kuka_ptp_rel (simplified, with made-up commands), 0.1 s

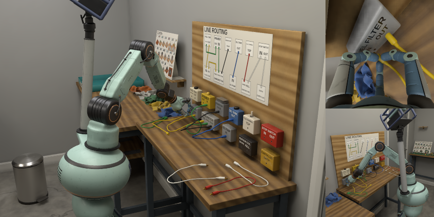R joints -39 39 100 -108 24 -54, 557 360 47, 70 13 -70, -69 -13 -71, 9, tips 0 -11 133, 11 5 134, -12 7 134. Torso joints 280. Base. Camera -288 -1510 714, 33 90 -29, 94 -35 -2

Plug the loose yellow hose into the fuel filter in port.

GRIP(0.0)
SET_middle({middle_x 1.3, middle_y -0.8, middle_z -0.5})
